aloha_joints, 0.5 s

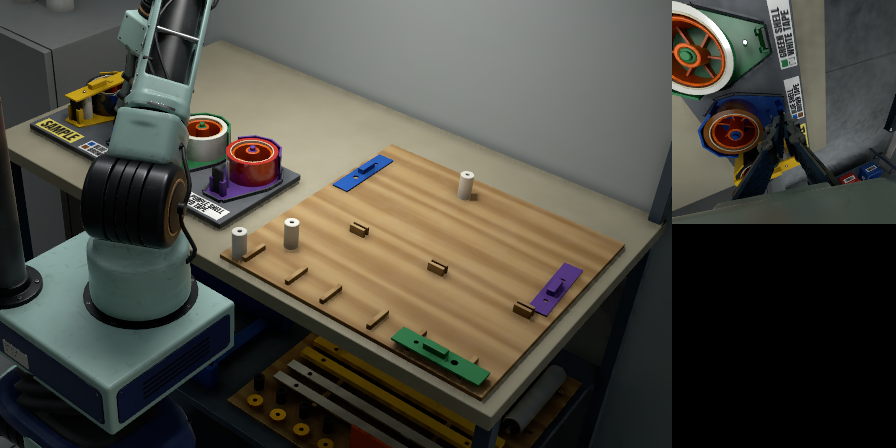R joints -28 49 24 72 2 63 -49, 421 464 105, -24 22 -94, -97 -6 24, 3. Torso joints 353. Base. Camera -630 -768 954, 67 47 -57, 61 -79 7
[-0.480, 0.859, 0.416, 1.254, 0.028, 1.096, -0.848, 0.02, 0.353, 0.000, 0.000, 0.000]

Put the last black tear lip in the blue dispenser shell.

[-0.478, 0.872, 0.414, 1.248, 0.026, 1.091, -0.855, 0.00, 0.353, 0.000, 0.000, 0.000]
